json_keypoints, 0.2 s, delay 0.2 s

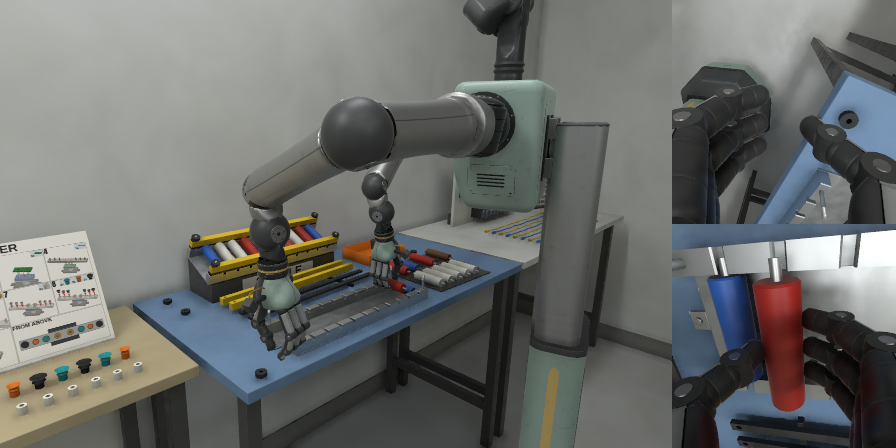R 377 -128 67, -7 -20 -98, 30 93 -21, 26, tips 0 -23 144, 23 21 147, 0 21 146, -23 21 146. L 366 472 130, -6 -1 -100, 100 0 -6, 24, tips 0 22 145, 23 -20 147, 0 -20 147, -23 -20 147. Base. Camera -136 1150 579, 47 -85 -23, -87 -49 0
{"right": {"points": [384.6, -104.9, 184.6, 369.8, -150.0, 72.0, 383.5, -106.7, 62.4], "thumb": [0.0, -22.8, 144.5], "index": [23.0, 21.1, 146.9], "middle": [0.0, 21.4, 146.3], "ring": [-23.0, 21.5, 146.3]}, "left": {"points": [373.5, 472.5, 249.5, 388.1, 471.8, 128.4, 344.4, 471.8, 131.1], "thumb": [0.0, 21.6, 144.7], "index": [23.0, -20.0, 146.5], "middle": [0.0, -20.0, 146.5], "ring": [-23.0, -20.0, 146.5]}, "base": [0.0, 0.0, 0.000]}

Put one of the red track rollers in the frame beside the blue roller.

{"right": {"points": [383.9, -106.2, 160.9, 369.7, -150.5, 48.0, 383.6, -108.3, 38.8], "thumb": [0.0, -23.8, 144.5], "index": [23.0, 22.2, 146.9], "middle": [0.0, 22.4, 146.4], "ring": [-23.0, 22.6, 146.4]}, "left": {"points": [373.6, 472.6, 249.3, 388.4, 472.0, 128.2, 344.0, 471.9, 130.9], "thumb": [0.0, 22.0, 144.8], "index": [23.0, -20.3, 146.6], "middle": [0.0, -20.3, 146.6], "ring": [-23.0, -20.3, 146.6]}}
